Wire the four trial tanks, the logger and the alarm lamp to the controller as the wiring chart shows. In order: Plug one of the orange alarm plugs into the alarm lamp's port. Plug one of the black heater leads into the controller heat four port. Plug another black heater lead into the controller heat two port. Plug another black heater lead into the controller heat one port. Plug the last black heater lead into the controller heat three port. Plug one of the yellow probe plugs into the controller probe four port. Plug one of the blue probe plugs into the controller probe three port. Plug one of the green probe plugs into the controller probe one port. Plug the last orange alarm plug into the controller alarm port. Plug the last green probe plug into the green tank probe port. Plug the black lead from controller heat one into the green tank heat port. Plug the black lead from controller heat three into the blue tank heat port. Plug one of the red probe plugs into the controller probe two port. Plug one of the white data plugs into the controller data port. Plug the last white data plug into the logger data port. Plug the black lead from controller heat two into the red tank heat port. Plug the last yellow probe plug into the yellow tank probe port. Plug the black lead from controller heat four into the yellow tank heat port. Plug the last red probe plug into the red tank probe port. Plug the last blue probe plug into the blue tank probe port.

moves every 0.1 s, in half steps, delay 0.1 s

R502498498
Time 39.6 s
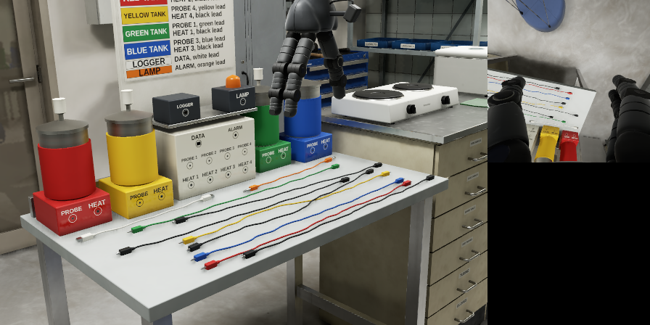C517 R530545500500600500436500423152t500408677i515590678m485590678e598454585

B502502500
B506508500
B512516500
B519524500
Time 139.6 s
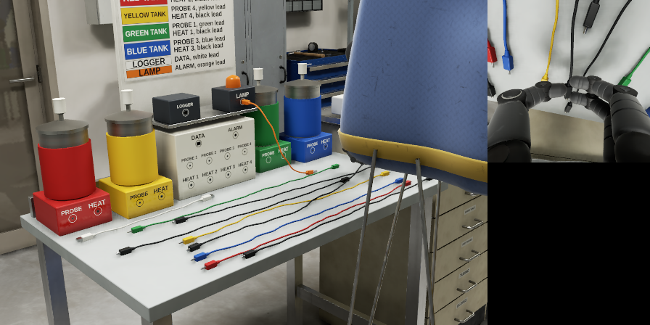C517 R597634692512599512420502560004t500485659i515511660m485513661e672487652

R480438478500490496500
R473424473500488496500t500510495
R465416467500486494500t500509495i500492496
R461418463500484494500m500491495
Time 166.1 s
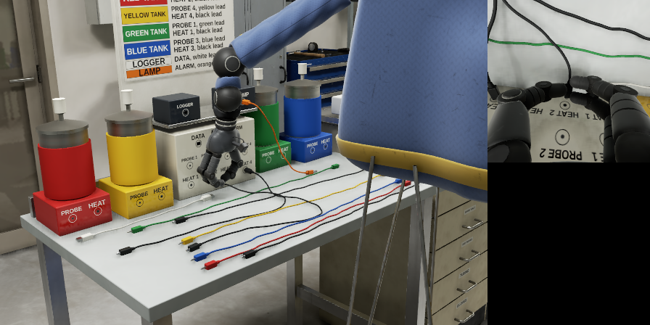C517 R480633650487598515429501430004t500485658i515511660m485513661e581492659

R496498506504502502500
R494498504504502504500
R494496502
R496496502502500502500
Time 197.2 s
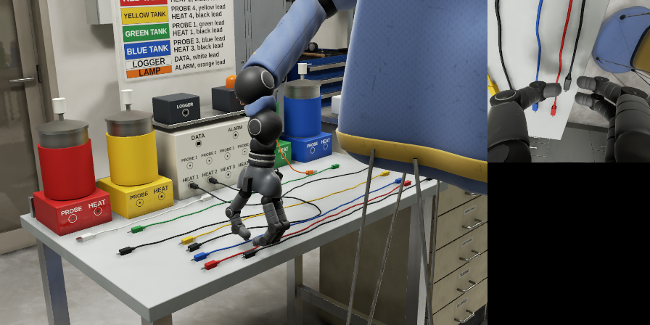C517 R502636548487598488576502435022t500477658i515522660m485521660e553503647

R498518496
R500518496
R500514498
R500512498
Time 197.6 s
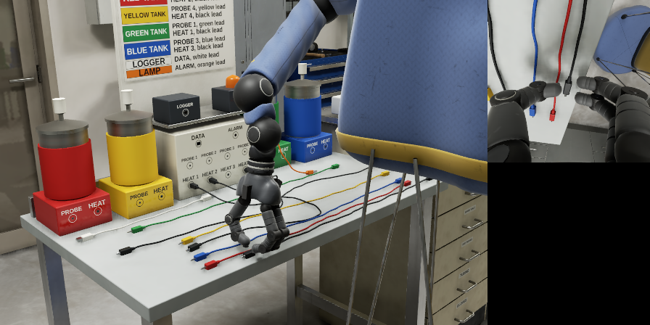C517 R501640548487599488576502435022t500477658i515522660m485521660e553506646

R500510498
R502508496
R502504496
hold
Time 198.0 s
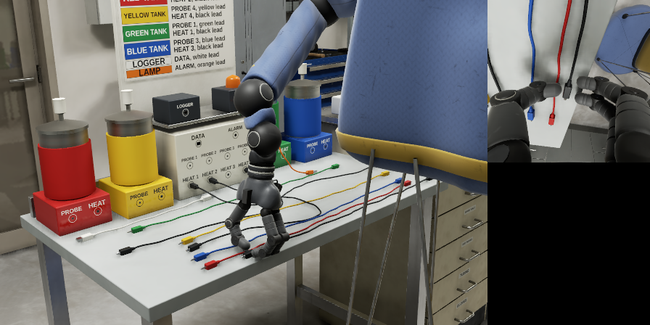C517 R502643548487599488576502435022t500477658i515522660m485521660e554508646

R500498498
R500498498
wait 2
Rt500507500i500495500m500495500
hold
Ri500495500m500495500
Rt500503500i500495500m500495500
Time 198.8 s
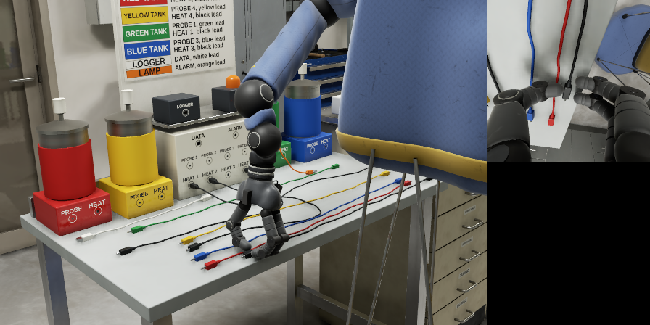C517 R502643548487598488576502435014t500482659i515518660m485518660e554509646

Rt500502500i500495500m500495500
Rt500503500i500495500m500495500
Rt500498500i500494500m500500499
Rt500501499i500498499m500498499
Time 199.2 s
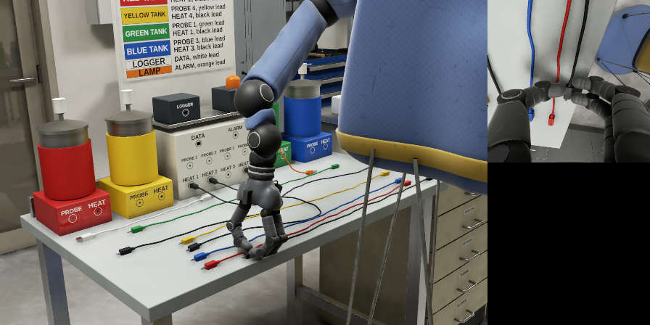C517 R502643548487598488576502435007t500484659i515514661m485514661e554508646

Rt500505497i500496497m500495498
Rt500508496i500495496m500493497
Rt500506497i500496497m500495498
hold
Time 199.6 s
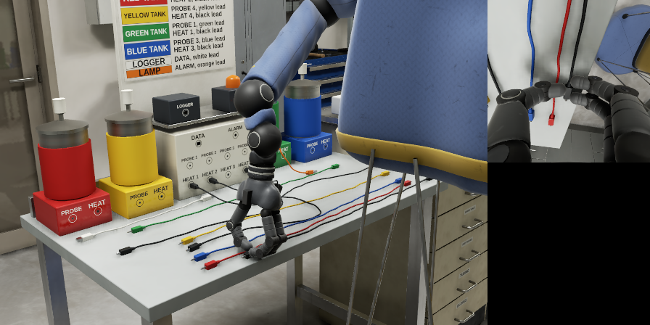C517 R502643548487598488576502435005t500484658i515512660m485513660e554508646

hold
Rt500506497i500496498
Rm500494498
R500500498
Rt500507496i500495498m500493497
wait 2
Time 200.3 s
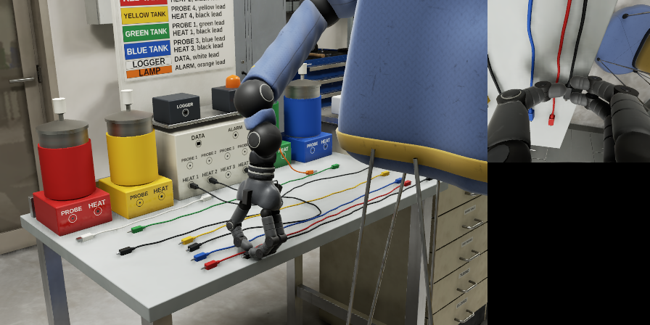C517 R502643548487598488576502435005t500484658i515512659m485513660e554508646

R500498498
R500492498
R500484498
R500476498e500480504
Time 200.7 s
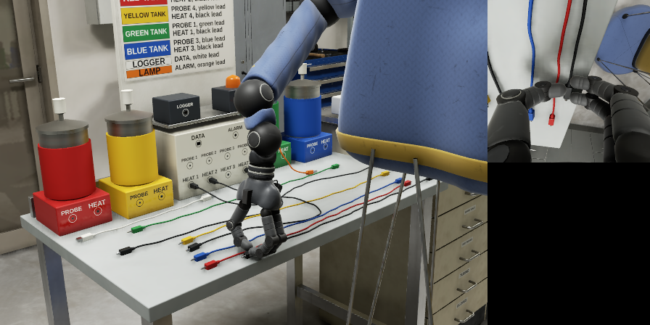C517 R502642548487598488576502435005t500484659i515511660m485513660e554508646

R502466500500506500500
R506456504500514500500
R520442516500522500500
R533430529500528500500e545450529
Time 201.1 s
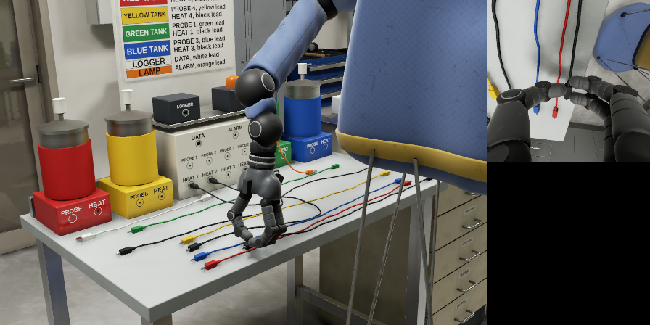C517 R502635549486598489573502431005t500485659i515511660m485513660e555503648

R541424541500532500500
R545426545500534498500
R545440547500534498500
R543460547502532498500e569464525
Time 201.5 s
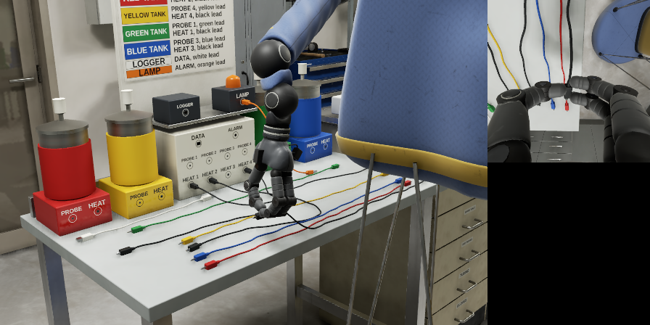C517 R510620558484598492555502416005t500485658i515511660m485513661e566492654

R537478545502534498500
R531488543500534498500
R529496547500534498500
R527492551502532500500e566486517
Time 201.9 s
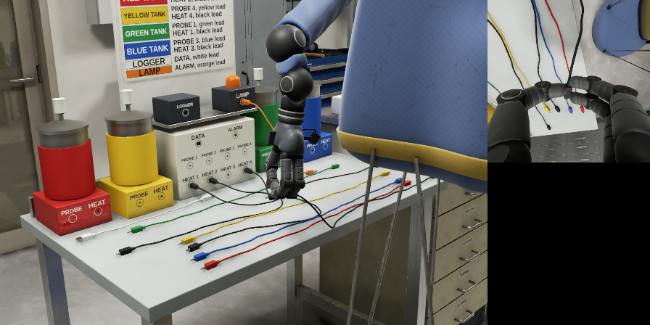C517 R518615568483598496532502405005t500485658i515511660m485513661e580487659

R525494552502532500500
R521494552500532500500
R517494554500534500500
R515494556502534498500
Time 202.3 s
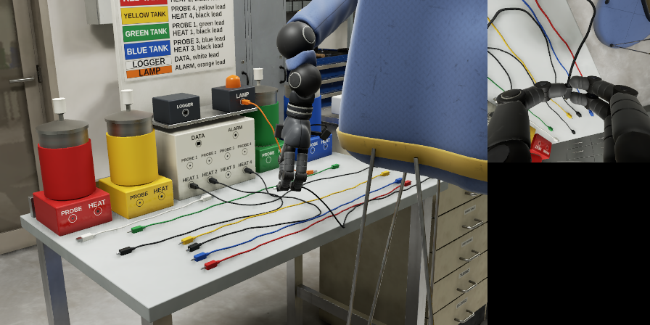C517 R524614580483598500508502400004t500485658i515511660m485513661e594485662

R513496558502532498500e554488507
R509498558500532500500
R507498560500534500500
R505498556502534500500
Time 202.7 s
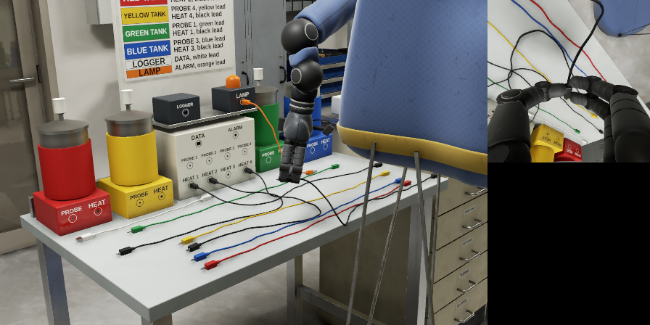C517 R526613594484599504483502401004t500485658i515511660m485513661e605482663

R499492554502532500500e530488501
R493494554502530500500
R485498558502528500500
R475502565500524500500
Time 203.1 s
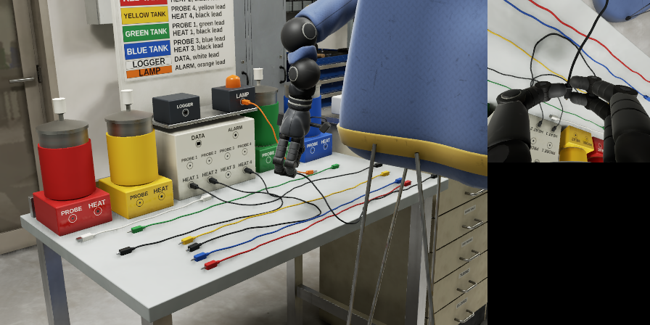C517 R527613606485599508460502408004t500485658i515511660m485513661e611481664

R465506573500522500500e508498502
R458508579502522500500
R452510579502520500500
R448512579502520500500e482502500
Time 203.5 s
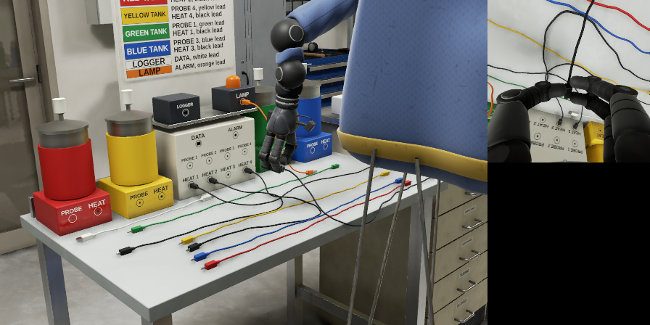C517 R520615622487599511445502417004t500485658i515511660m485513661e612480664

R451516575500522500500
R457518567502520502500
R463526559502512502500e478518498
R465526553
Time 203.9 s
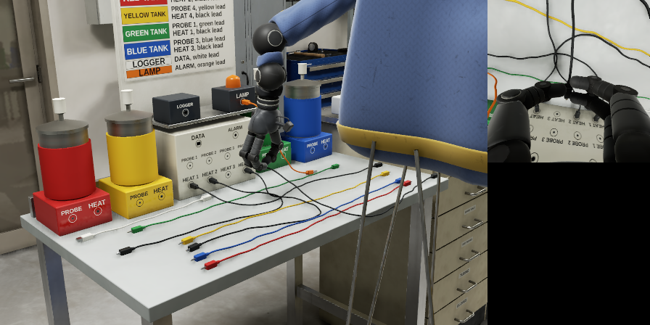C517 R509619639489599512432502426004t500485658i515511660m485513661e607482663

R467534547
R467538543
R471540537
R473532535e474520497
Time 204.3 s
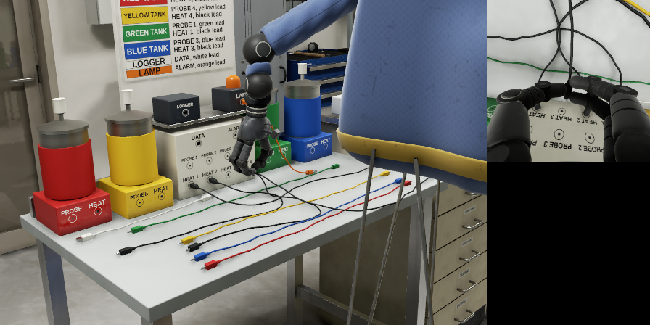C517 R502627651489599512431502427004t500485658i515511660m485513661e601486663

R475524529
R475514527
R480504522
R488504514
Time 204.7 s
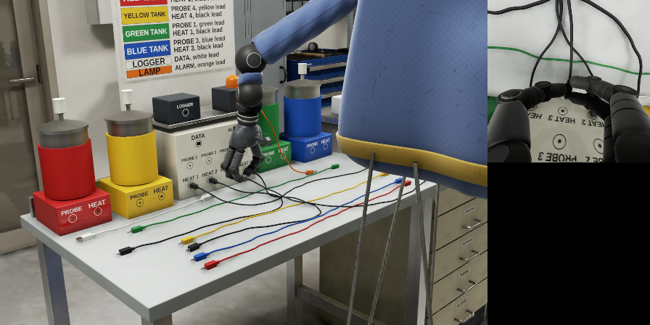C517 R496633658489599513431502427004t500485658i515511660m485513661e595489662

R492500508
R494498504
R496496502
hold
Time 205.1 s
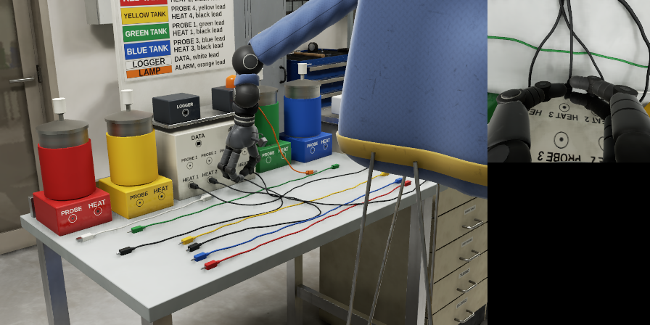C517 R494634661489599513431502427004t500485658i515511660m485513661e594490662

hold
hold
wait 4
R498494498500502500500
R498494500
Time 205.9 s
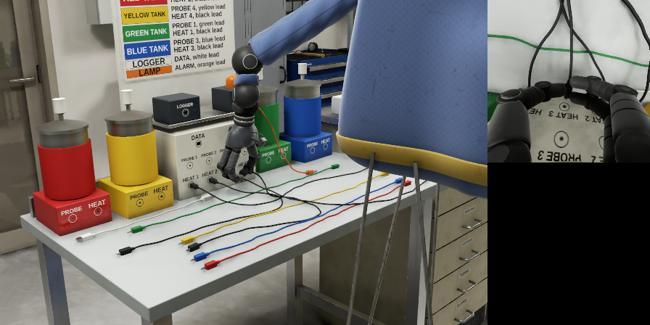C517 R493634661489599513431502428004t500485658i515511660m485513661e594490662

R496496502502502502500
R494498504504504502500
R494496506504504502500
R492496506502504502500
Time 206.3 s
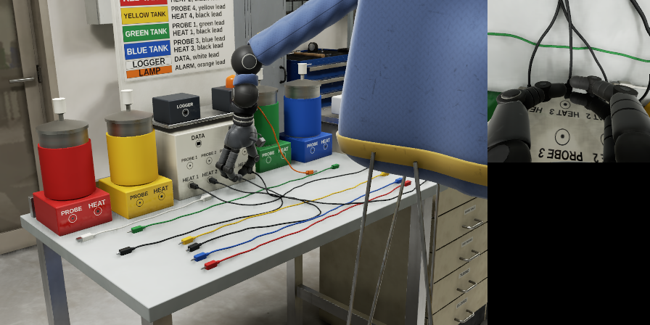C517 R492634662488598515429502429004t500485658i515511660m485513661e593490662

R494496504502504502500
R496496502
R496496504
R496496504
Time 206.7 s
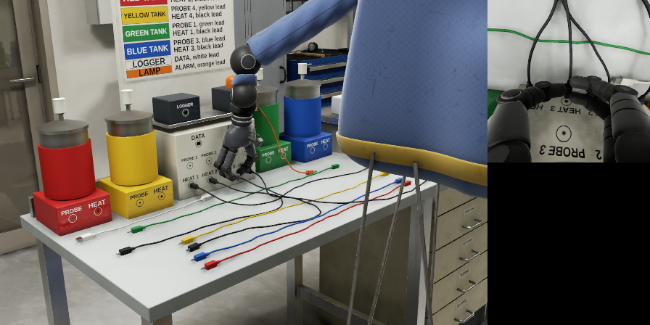C517 R491634664488598516428502431004t500485658i515511660m485513661e593490662

R496496502
hold
R498496500
hold
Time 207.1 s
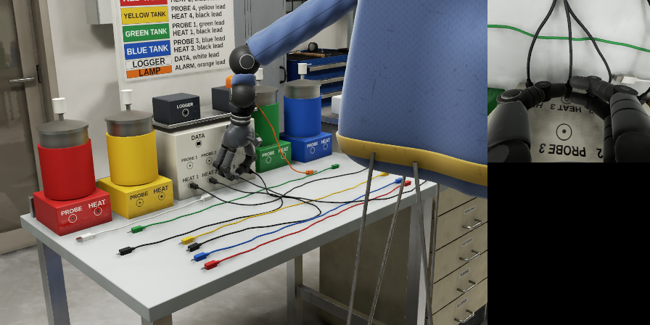C517 R490634665488598516428502431004t500485658i515511660m485513661e592490662

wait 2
Rt500511494i500492496m500490495
Rt500514492i500490494m500487493
Ri500489494
R498498498t500515491
hold
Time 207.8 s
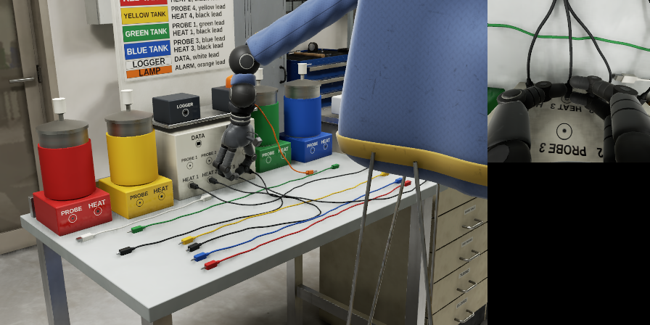C517 R490634665488598516428502431004t500485659i515511660m485513661e592490662

R496496500m500486492
hold
R496496502
R494496502
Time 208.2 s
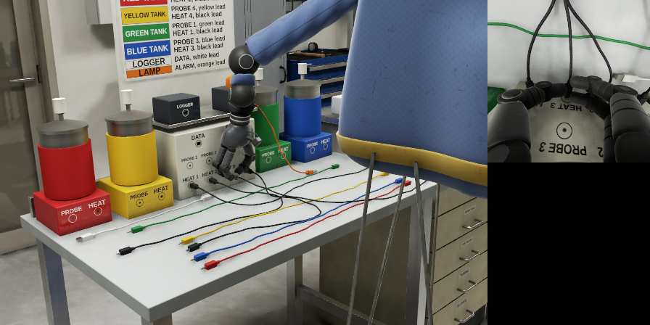C517 R490634665488598516428502431004t500485659i515511660m485513661e592491661

R494496502
R492496504
R492496504
R492498504
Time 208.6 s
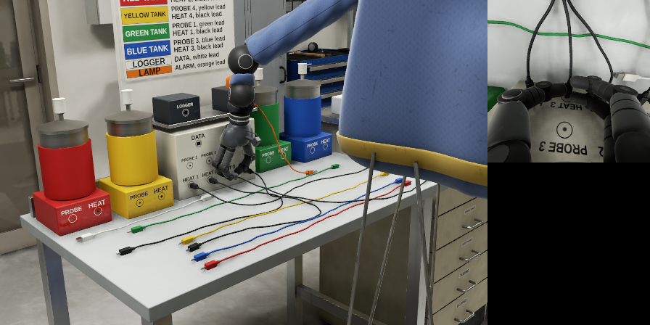C517 R489634666488598516428502431004t500485659i515511660m485513661e591491661

R492498504
hold
hold
hold
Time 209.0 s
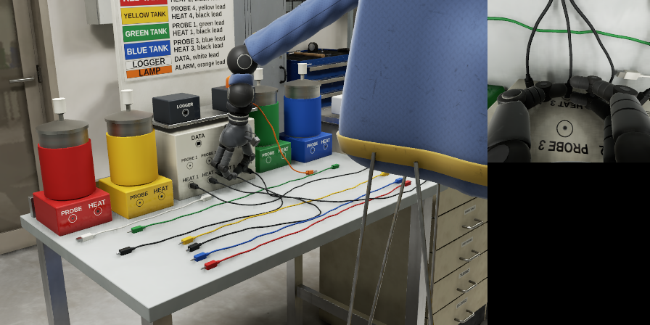C517 R489634667488598516428502431004t500485659i515511660m485513661e591491661

Rt500512493i500491495m500488494
R498496496t500509495i500493496m500490495
Rt500508496i500494497m500492496
R500496494t500507496i500495497m500493496
Rt500506497i500496498m500494497
Rt500505497
R502496494i500497498m500495497
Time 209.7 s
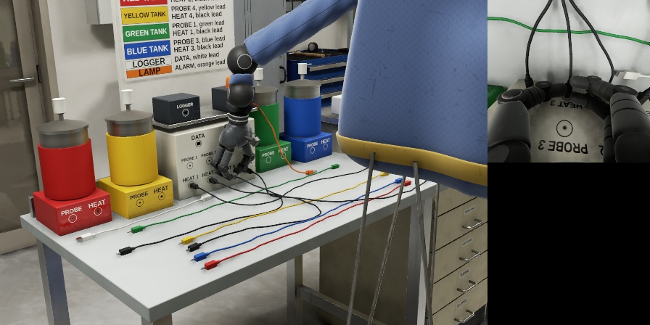C517 R489634667488598516428502431004t500485659i515511660m485513661e591491661

R504496492t500504498
Rm500495498
R504496492i500497499
Rm500496498
R504498494i500498499
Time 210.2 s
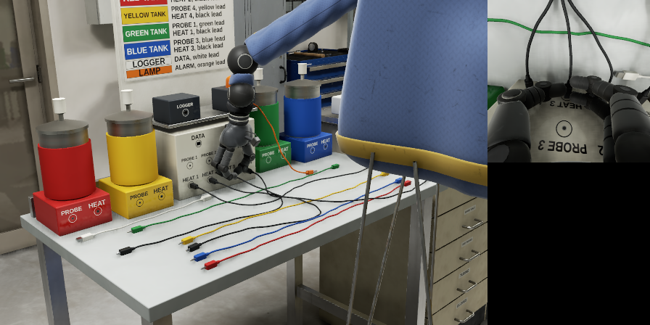C517 R489633666488598516428502431004t500485659i515511660m485513661e592491661

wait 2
Rt500502499m500497498
Rt500501499i500500501m500499499
Rt500499500i500501501m500501500
Rt500497500i500503500m500502500
Rt500496500i500505500m500504500
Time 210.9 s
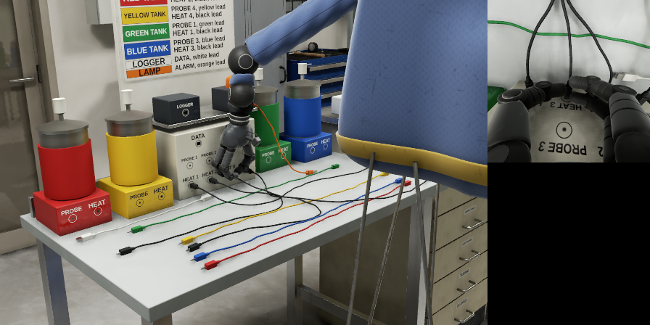C517 R489634666488598516428502431003t500485659i515509660m485513661e592491661

Rt500493500i500509500m500507500
Rt500494500i500510501m500508499
Rm500505499
Ri500504500
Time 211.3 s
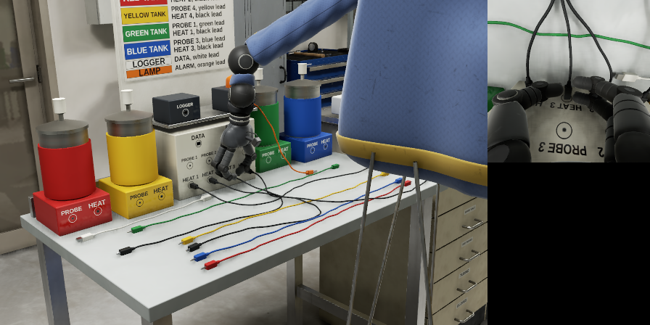C517 R489634666488598516428502431017t500479659i515517660m485520661e592491661

hold
hold
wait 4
R500492496
R500488496
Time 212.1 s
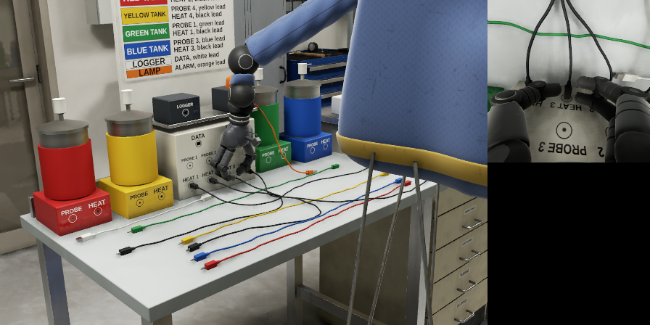C517 R489634666488598516428502431022t500477659i515521660m485522661e592491661

R502482494
R506478490e506488502
R510470484
R516464480500502500500
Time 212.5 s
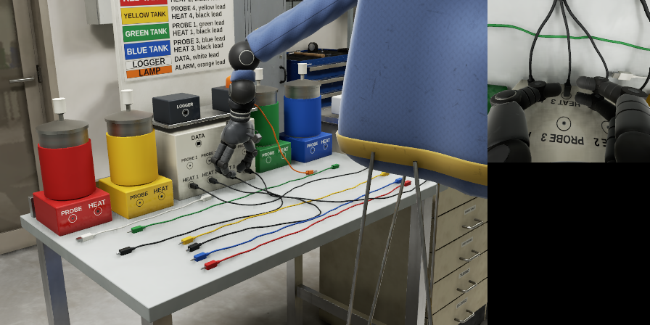C517 R490630664487598516428502431022t500477659i515521660m485522661e593489662

R527456471500510500500
R537448461500518500500
R553438453500522500500
R565434449498522498500e546468505
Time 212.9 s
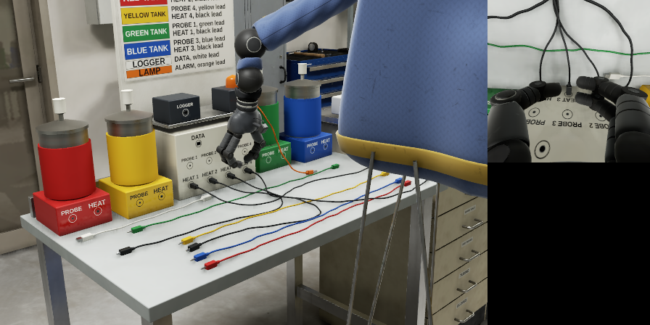C517 R497620658488598518422502438022t500477659i515521660m485522661e599485663

R571436451498522498500
R571446455498522498500
R567464463498524498500e540488503
R563482473498528498500
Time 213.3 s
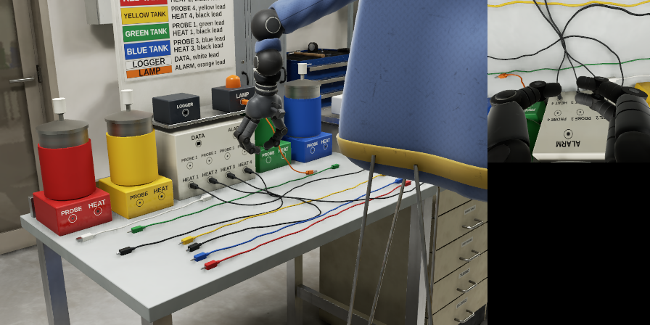C517 R512608648491598518413501451022t500477659i515521660m485522661e611479664

R562494485498530498500
R568502497500532498500
R572500509500534498500
R580502516498534498500e562500497
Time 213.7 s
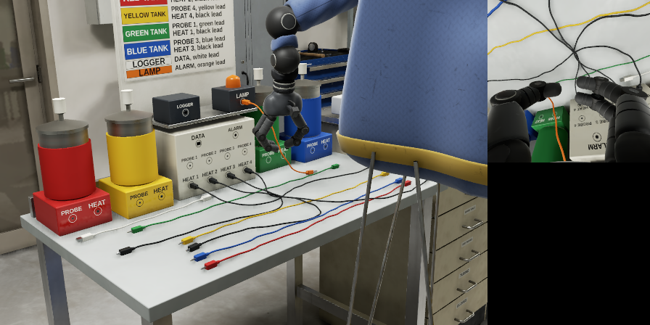C517 R526608647495598520404501472022t500477659i515521660m485522661e621478664

R584502522498532498500
R587504528500532498500
R589504534500532498500
R591504538500534498500
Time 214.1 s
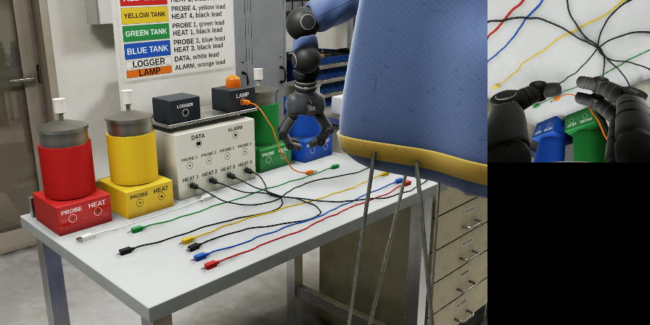C517 R545609653501598519400501497022t500477659i515521660m485522661e636479662

R591502538500534500500e586502482
R591504540500532500500
R587504542500532500500
R585508542498532498500
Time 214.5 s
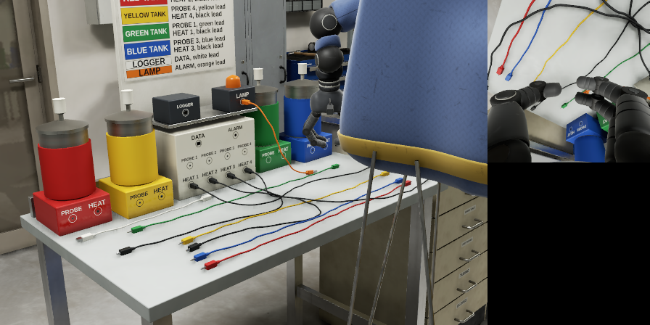C517 R565610662505598518402501522022t500477659i515521660m485522661e655480658

R579508540500532498500
R579508540500530500500
R579512538500524500500
R581516540500518498500
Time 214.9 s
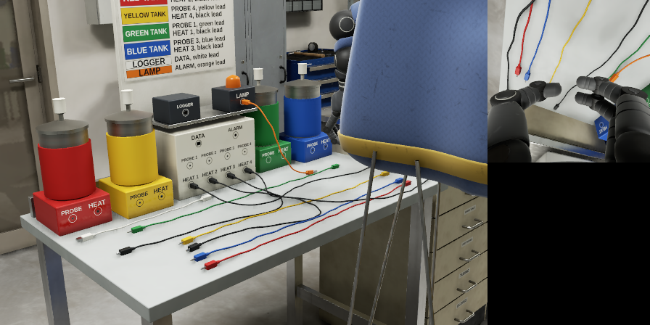C517 R582613671509599515410502543022t500477659i515521660m485522661e670482653

R581520542500514498500
R577522544502514500500
R573526541502514500500
R565528537502514500500
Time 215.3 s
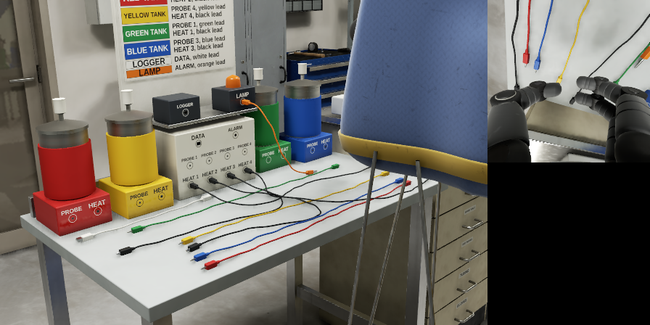C517 R600618681511598513415502553022t500477659i515521660m485522661e682484647

R547530529500514500500
R530532517500514500500e498502502
R514534506502514500500
R506534498502512500500
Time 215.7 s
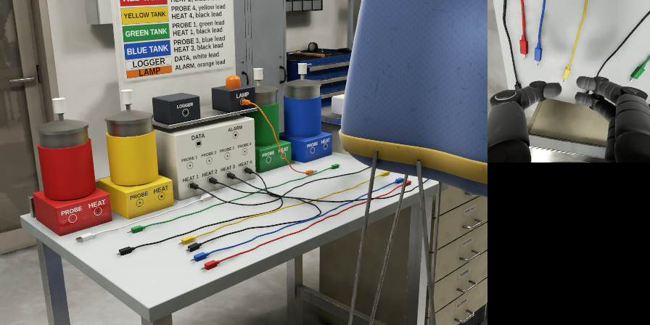C517 R609626687513599512422503562022t500477659i515521660m485522661e685485645

R502532494500508500500
R500528498500506500500
R500520498500506500500
R500512496
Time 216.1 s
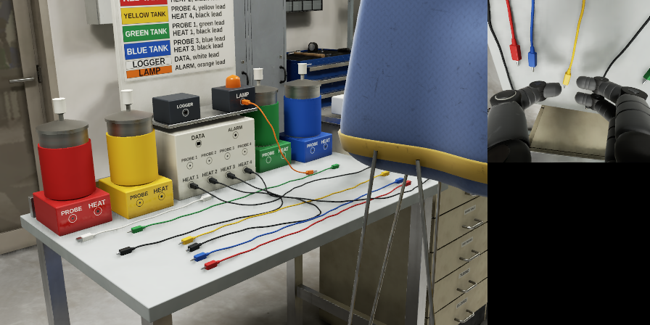C517 R609633687514598511426503567022t500477659i515521660m485522661e682486647

R500504496
hold
R500496498
hold
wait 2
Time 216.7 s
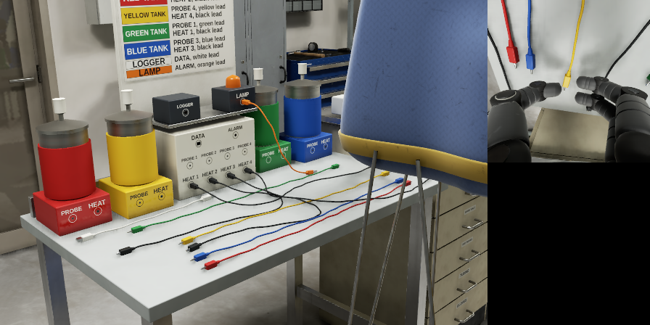C517 R609635687514599511426503568022t500477659i515521660m485522661e681487648

R500500496502502500500
R500506494
R500512492500502500500
R500514494500504502500e488500506
R500516494
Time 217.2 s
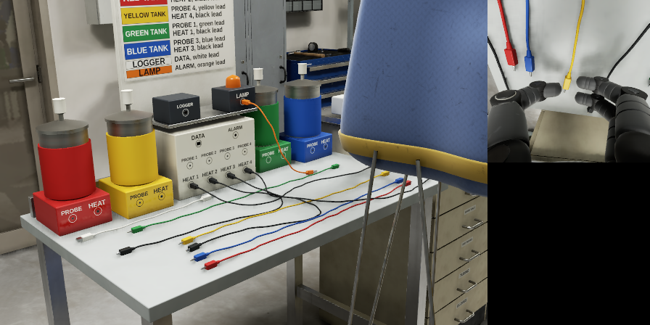C517 R609637686514598511427503569022t500477659i515521660m485522661e680488648

R502514496502502500500
R504514496502502500500
R502512496
R502508496e498512500
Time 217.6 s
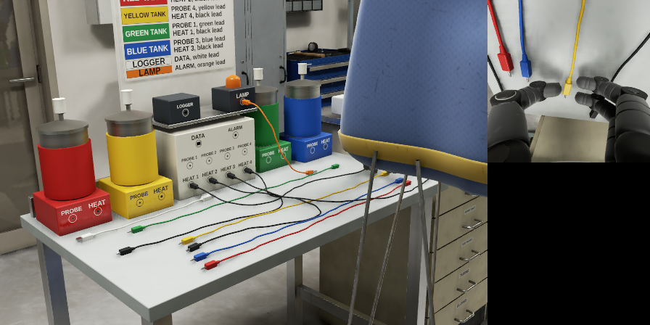C517 R609641686514598511429502570022t500477659i515521660m485522661e678488649

R500504498
R500502496
hold
hold
